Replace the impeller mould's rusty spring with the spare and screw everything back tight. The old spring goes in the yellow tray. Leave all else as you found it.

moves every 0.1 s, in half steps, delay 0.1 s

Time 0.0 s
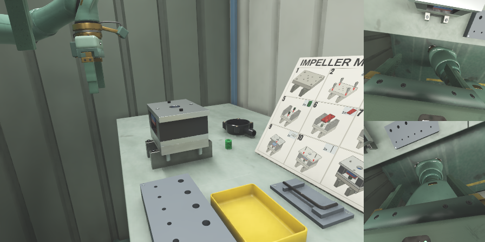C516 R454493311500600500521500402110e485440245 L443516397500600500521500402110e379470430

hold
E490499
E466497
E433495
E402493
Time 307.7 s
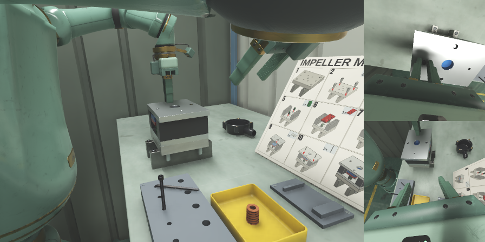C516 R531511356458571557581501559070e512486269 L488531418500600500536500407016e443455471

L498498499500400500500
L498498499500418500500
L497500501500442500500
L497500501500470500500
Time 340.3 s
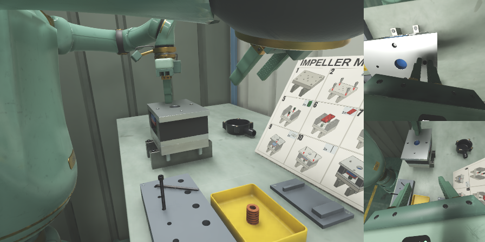C516 R531511356458571557581501559070e512487268 L488532418500600500493500600016e442480474

L500500500500398500500
L500498500500398500500
L498498499500398500500
L498498499502398501500
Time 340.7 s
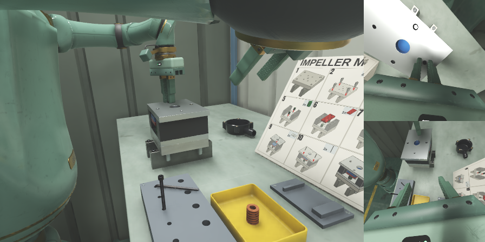C516 R531511356458571557581501559070e512487268 L488532418500600500424500565016e442474474

L498498499502396501500
L500498500500396500500
L500498500500398500500
L498498499500398500500
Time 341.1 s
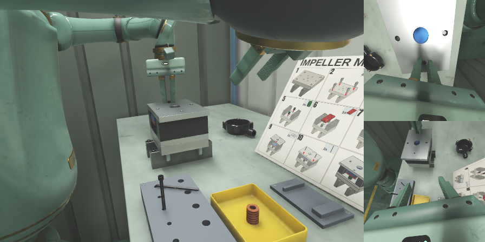C516 R531511356458571557581501559070e512487268 L488532418500600500400500493016e442469474

L498498499500398500500
L498500499500398500500
L500500500500396500500
L500498500500396500500
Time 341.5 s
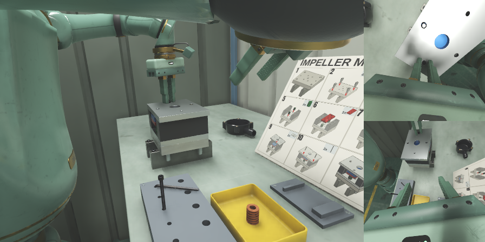C516 R531511356458571557581501559070e512487268 L488532418500600500442500418016e443462473

L498498499500396500500
L498498499500398500500
L498498499500398500500
L498498499500398500500
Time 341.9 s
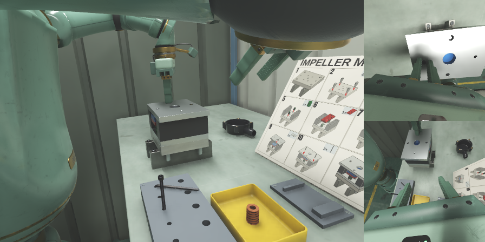C516 R531511356458571557581501559070e512487268 L488531418500600500508500400016e443458471

L498498499500398500500
L498498499500398500500
L500498500501400498500
L500498500501418498500e500482494
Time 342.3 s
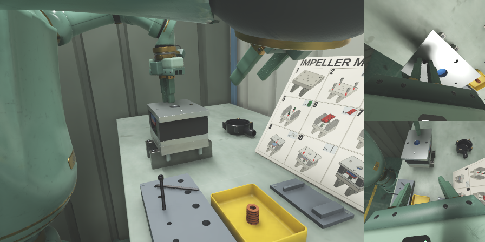C516 R531511356458571557581501559070e512487268 L488531418500600500576500435016e443452469

L498500499500442500500
L498500499500470500500
hold
hold
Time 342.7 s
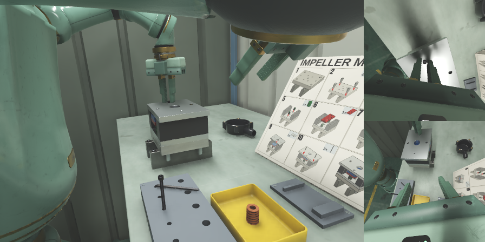C516 R531511356458571557581501559070e512486269 L488531418500600500594500466016e443449468

L498500499500500500500
hold
L500498500500500500485
L500498500
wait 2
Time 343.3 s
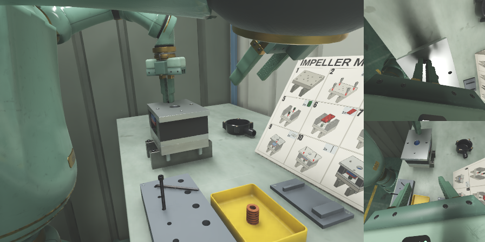C516 R531511356458571557581500559070e512486269 L488531418500600500594500466009e443449468

L500500500500504500500
L500500500500522500500
L500500500500544500500
L500500500498570499500
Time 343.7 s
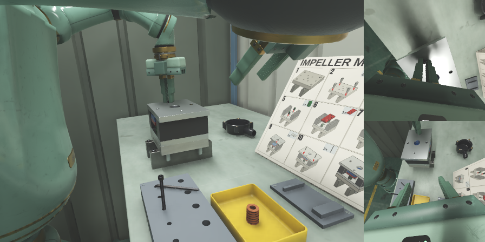C516 R531511356458571557581500559070e512486268 L488531418500600500592500460009e443449468

L500500500498590499500
L500500500500598500500
L502500501500598500500
L503498499500600500500
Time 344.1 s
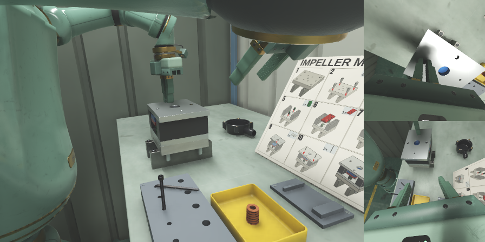C516 R531511356458571557581500559070e512486268 L488531418500600500551500414009e443454470

L503498499501600498500
L503498499499600497500
L503498499498600499500
L503498499500600500500
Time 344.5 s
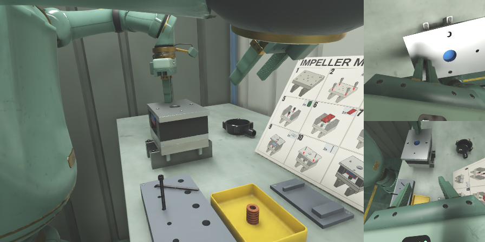C516 R531511356458571557581500559070e512486269 L488531418500600500477500403009e442460472

L503500499501600498500
L503500497499600497500
L501500496498600499500
L501500496498600499500
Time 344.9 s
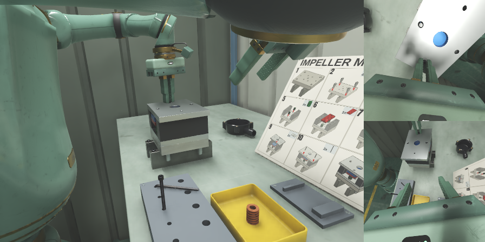C516 R531511356458571557581500559070e512486268 L488531418500600500416500445009e442465473

L501500496500600500500
L501500498501600498500
L501500498499600497500
L500500500498600499500
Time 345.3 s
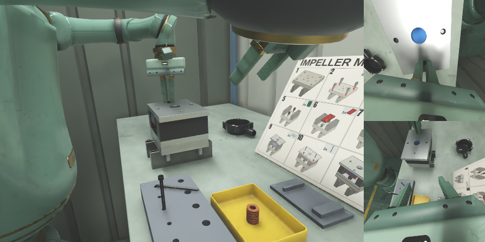C516 R531511356458571557581500559070e512486268 L488531418500600500402499518009e442471474

L500502500500600500500
L501502498501600498500
L501502498500598500500
L501502498500580500500
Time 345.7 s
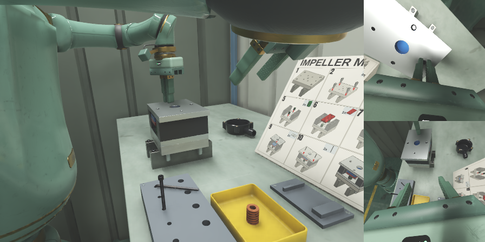C516 R531511356458571557581500559070e512486269 L488531418500600500441500581009e442476474

L501502498498556499500
L501502498498530499500
L499502497500510500500
hold
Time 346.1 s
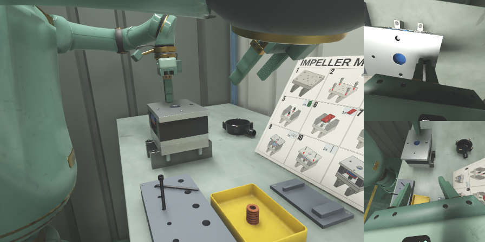C516 R531511356458571557581500559070e512486268 L488531418500600500482500598008e442479474

hold
L499502497500498500515
L499502497500498500510
hold
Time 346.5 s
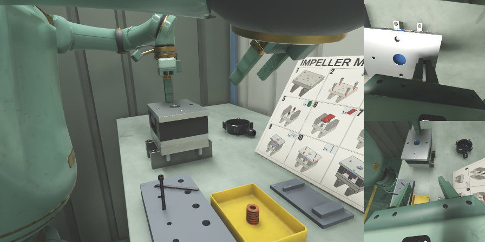C516 R531511356458571557581500559070e512486268 L488531418500600501483499598022e442479474

hold
hold
hold
L500490500
L500482500
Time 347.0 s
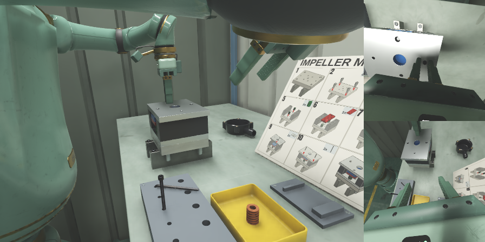C516 R531511356458571557581500559070e512486268 L488532418500600500482500598018e442479474

L500478500
L499478497
L499478496500494500500
L499480489500486500500
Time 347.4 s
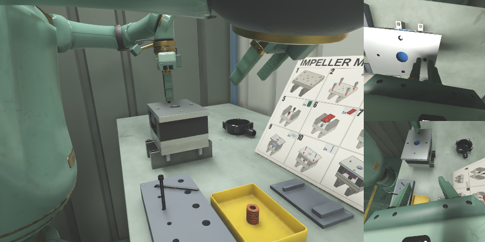C516 R531511356458571557581500559070e512486268 L488527418500600500481500598018e442476474

L499480477500480500500
L499482464500478500500
L501488458500478500500
L501492456500476500504
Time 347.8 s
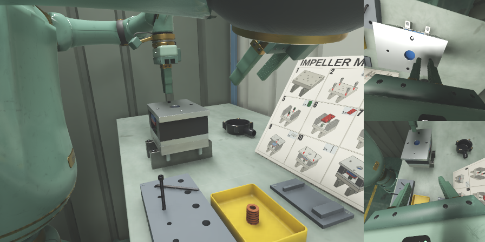C516 R531511356458571557581501559070e512486269 L488523412500600500467500594018e446472472

L499496456500474500500
L498498453498472499497
L497500451498472499500
L497500449500472500500
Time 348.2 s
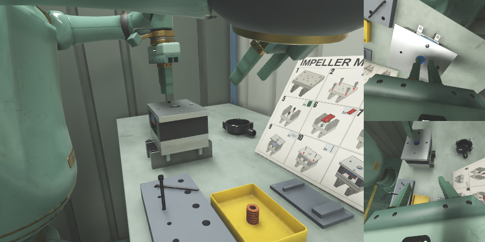C516 R531511356458571557581501559070e512486269 L488523400500600500446500584019e454467464

L499500445500470500500
L499500443500468500500
L497500442498468499500
L496500442498468499500
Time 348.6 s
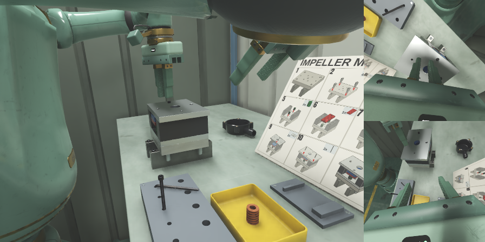C516 R531511356458571557581501559070e512486269 L488523390500600501430500571019e460464458

L496500440500468500500
L499502439500468500504
L499502439498466499500
L500502441498466499497
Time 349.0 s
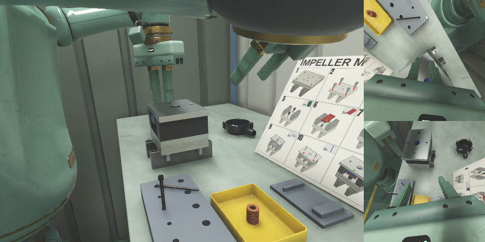C516 R531511356458571557581501559070e512486269 L488523376500600501414500551023e467460447

L499502443500466500500
L499502443500466500500
L497504442498466499500
L497504442498468499500
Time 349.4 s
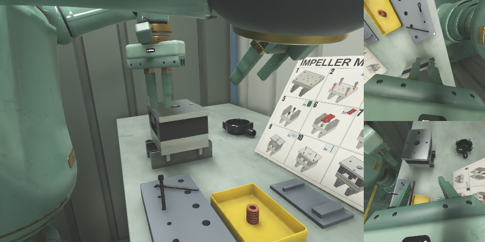C516 R531511356458571557581501559070e512486269 L488524364500600501404500527020e472456434

L500506441498468499500
L501510439500468500504
L501514439500468500500
L500516441498468499500
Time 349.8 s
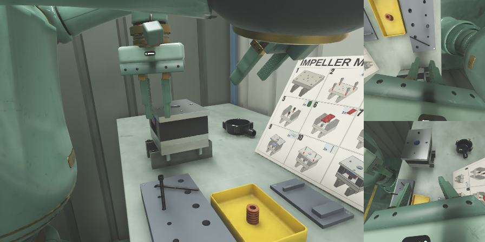C516 R531511356458571557581501559070e512486269 L488526350499600501400499502024e475453421

L500516448499470497500
L500516454499472497500
L501516458498472499500
L501516465500472500503
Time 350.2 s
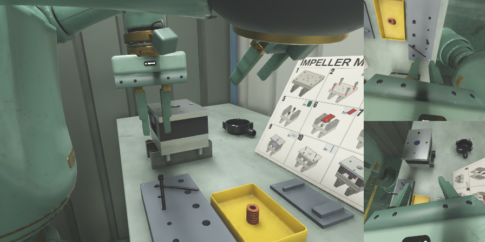C516 R531511356458571557581501559070e512486269 L488531338500600500403500476024e477454406

L500518475500474500500
L502520482498474499495
L500520485498476499500
L499524489500478500500
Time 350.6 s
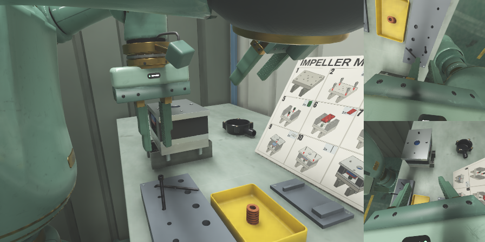C516 R531511356458571557581500559070e512486269 L489535334500600500409500459022e477455402

L499524491500480500500
L499522496500484500500
L499520497500490500500
L499518497
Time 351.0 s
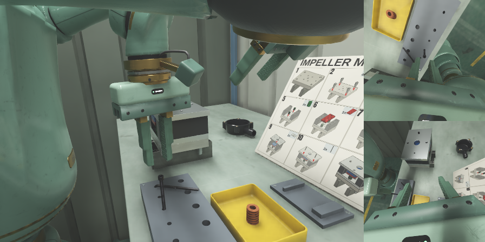C516 R531511356458571557581500559070e512486268 L489540332499600500415500447022e477457398

L501510498
hold
hold
hold
L498506499500500500503
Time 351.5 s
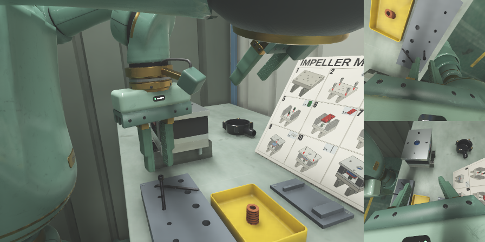C516 R531511356458571557581500559070e512486268 L489542332500600500415500447022e477458397

L498512499500500500496
L500518500
L501520498
L501518498e504522501
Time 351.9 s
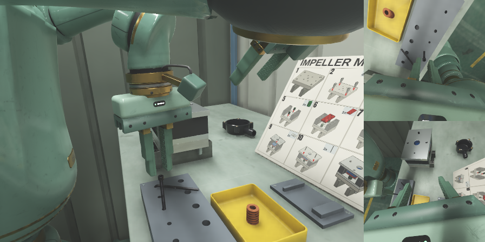C516 R531511356458571557581500559070e512486268 L489544332499600500415500447018e478460397

L500516500
hold
L500502500499500497503
hold
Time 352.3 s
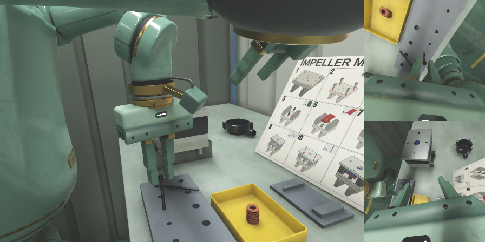C516 R531511356458571557581501559070e512486268 L489548332499600500415500447018e478463397

L500498500500500500496
hold
L498500499
hold
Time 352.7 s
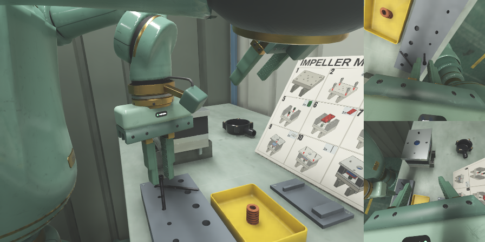C516 R531511356458571557581501559070e512486268 L489548332500600500416500447017e478463397

hold
hold
L500498500500500500483
hold
hold
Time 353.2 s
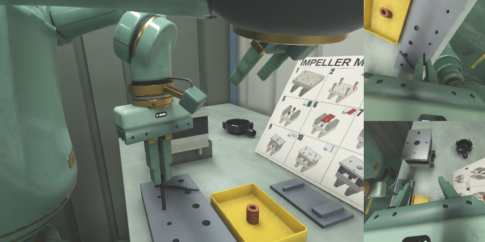C516 R531511356458571557581501559070e512486268 L489548332500600500415500447009e478463397

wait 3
L497494501
L497488501
L498484499
L499480497
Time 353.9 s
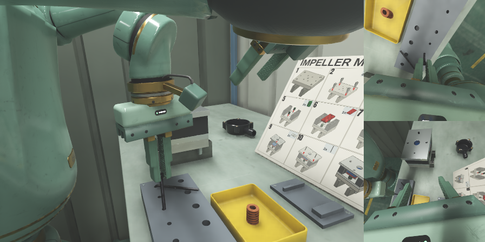C516 R531511356458571557581500559070e512486268 L489546332500600500415500447009e478462398

L501476498
L500474500
L499472502
L499468502
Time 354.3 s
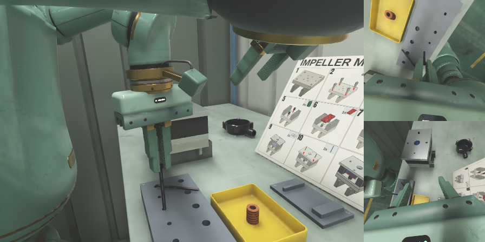C516 R531511356458571557581500559070e512486268 L489542332500600500415500447009e478459398

L500466500500496500500
L500464500500490500500
L499458502500482500500
L499454504500478500500
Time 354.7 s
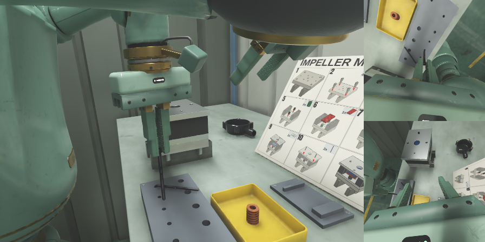C516 R531511356458571557581501559070e512486268 L489534332500600500417500444009e477455399

L499454504502476501500
L499454504502474501500
L498454506500472500500
L497454510500470500500
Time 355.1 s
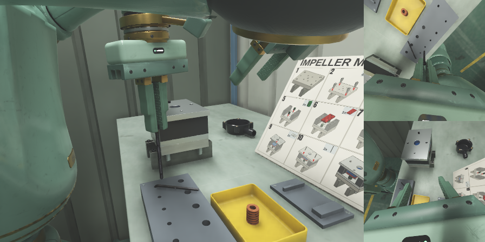C516 R531511356458571557581501559070e512486269 L489524333500600500429500429009e474446400

L496458511500470500500
L496462513500468500500
L495464522499466502500
L498466531499466502500
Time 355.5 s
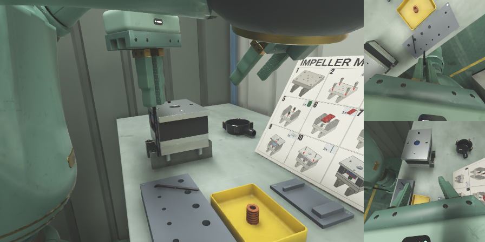C516 R531511356458571557581501559070e512486269 L489515335501600500448500415009e470438402

L499466542500466500500
L499466550500466500500
L499470554502464501500
L501474555502464501500
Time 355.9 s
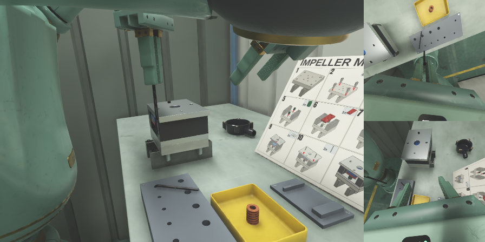C516 R531511356458571557581500559070e512486268 L489508344500600499472499404009e466430409

L500482552500464500500
L501490549500462500500
L502494547502462501500
L506496548502464501500
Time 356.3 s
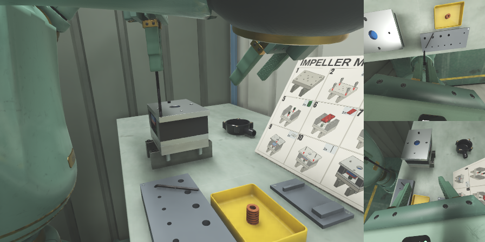C516 R531511356458571557581500559070e512486268 L489504357500600500504500400009e460424419

L510498547500464500500
L510498547500464500500e494504540
L511498545500464500500
L513498544500464500500
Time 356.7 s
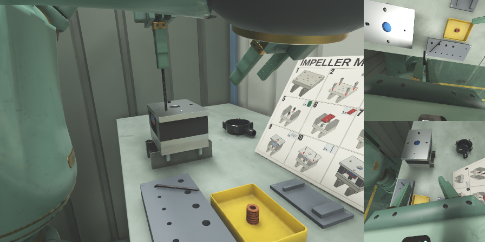C516 R531511356458571557581500559070e512486268 L491503366500600500528500404009e458423425

L513500544502466501500e491504529
L512500542502468501500e496512532
L513500538500468500500
L512500535500468500500
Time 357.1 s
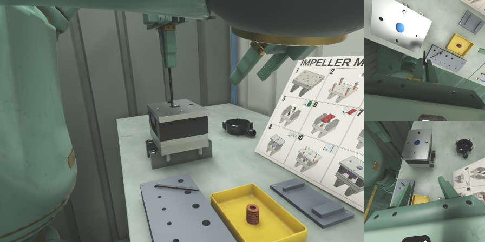C516 R531511356458571557581501559070e512487268 L494504376500600500552500415009e456424432

L507498530500470500500e493504521
L505498529501470498500e496510526
L506504527501472498500
L505510523500474500500
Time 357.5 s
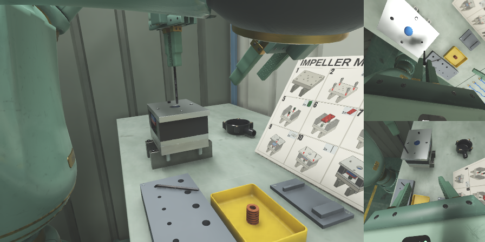C516 R531511356458571557581500559070e512486268 L496503383500600500571500430009e454425437

L503512518500476500500
L503514516502480501500e503510511
L502512513500486500500
L503510511500490500500e504516514
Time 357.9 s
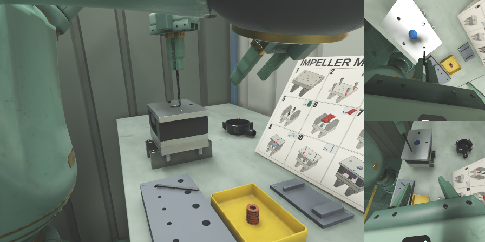C516 R531511356458571557581500559070e512486268 L497506387500600500583500444009e454426439

hold
hold
hold
L498500499
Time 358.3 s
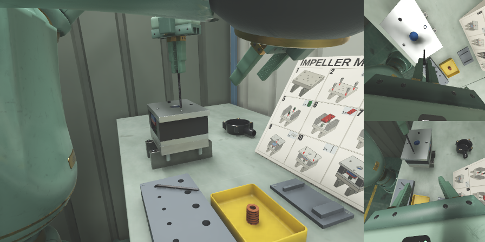C516 R532511356458571557581501559070e512487268 L498508389500600500585500447009e454428441

hold
hold
L498500499
L497502501
L499504502
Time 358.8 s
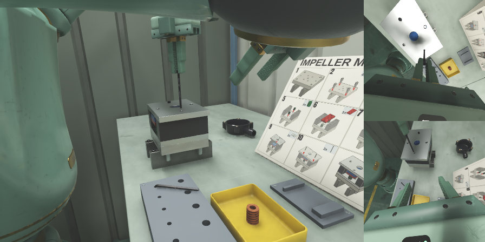C516 R531511356458571557581501559070e512487268 L498508389500600500585500447009e454428441

L500506500
L501506498
L499506497
L498508499
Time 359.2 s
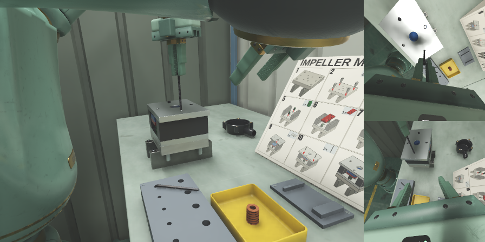C516 R531511356458571557581501559070e512487268 L498509389500600500585500447009e455429441

L498510499
L498512499
L500512500
L498512499
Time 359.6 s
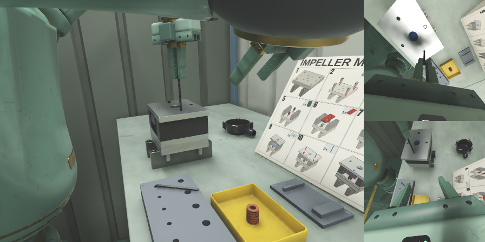C516 R531511356458571557581501559070e512487268 L498512388500600500585500447009e456430441

L498512499
L498510499
L498508499
L497506501
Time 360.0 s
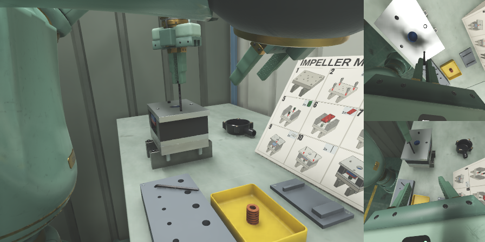C516 R531511356458571557581501559070e512487268 L498514388500600500585500447009e457431441

hold
hold
hold
L500502500
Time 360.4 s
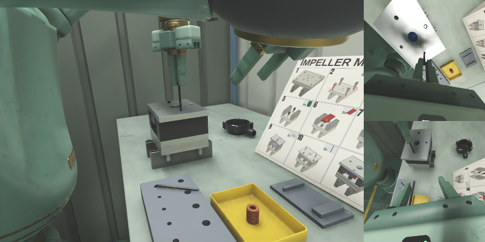C516 R531511356458571557581501559070e512487268 L498515389500600500585500447009e457431441

L500506500
L500512500
L500518500
L498522499
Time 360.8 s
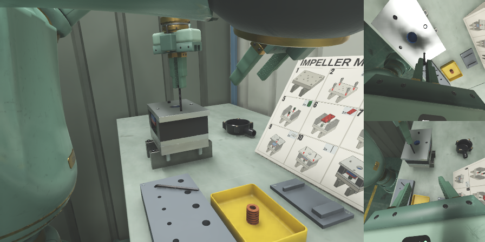C516 R531511356458571557581501559070e512487268 L498517389500600500585500447009e458432441

L498524499
L500524500
L500524500
L500520500
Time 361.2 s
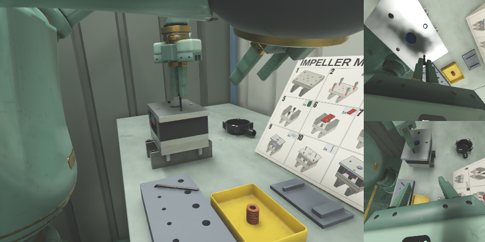C516 R531511356458571557581500559070e512487268 L498523389500600500585500447009e460435441

L498516499
L499512497
L498510499
L500510500
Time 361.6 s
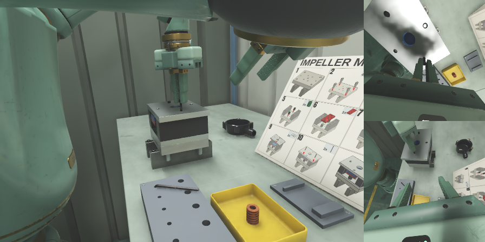C516 R531511356458571557581500559070e512487268 L498527388500600500585500447009e461437440

L500510500
L497510501
L497508501
hold
